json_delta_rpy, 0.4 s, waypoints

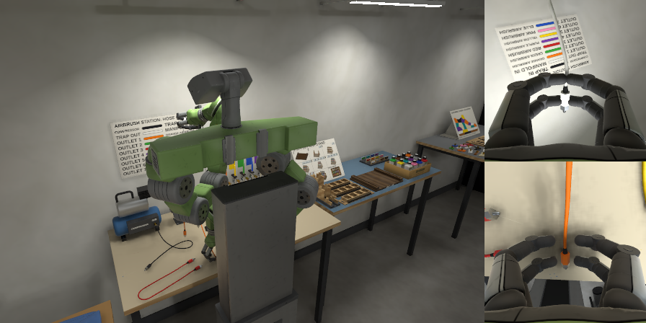R 299 -17 11, 2 0 -100, 11 -99 0, 25, tips 19 -21 131, 18 21 131, -18 21 131, -18 -21 131. L 496 17 642, 86 34 -38, -21 92 34, 0, tips 18 8 131, 18 -6 131, -18 -11 129, -18 11 129. Base. Camera -754 381 982, 81 -43 -39, -48 -88 -3

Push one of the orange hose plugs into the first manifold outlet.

{"right": {"position": {"x": 0.0, "y": -0.7, "z": -12.5}, "rotation": {"roll": 0.1, "pitch": -0.1, "yaw": 0.0}, "grip": 0.11, "thumb": {"thumb_x": 0.0, "thumb_y": 5.6, "thumb_z": 0.1}, "index": {"index_x": 0.0, "index_y": -7.1, "index_z": 0.0}, "middle": {"middle_x": 0.0, "middle_y": -7.1, "middle_z": 0.0}, "ring": {"ring_x": 0.0, "ring_y": 7.0, "ring_z": 0.0}}, "left": {"position": {"x": 0.0, "y": 0.2, "z": 0.1}, "thumb": {"thumb_x": 0.4, "thumb_y": -18.0, "thumb_z": -15.0}, "index": {"index_x": 0.0, "index_y": 26.9, "index_z": -22.9}, "middle": {"middle_x": 0.0, "middle_y": 24.6, "middle_z": -17.0}, "ring": {"ring_x": 0.0, "ring_y": -24.8, "ring_z": -17.3}}, "base": {"forward": 0.0, "left": 0.1, "turn_left": 0.0}}
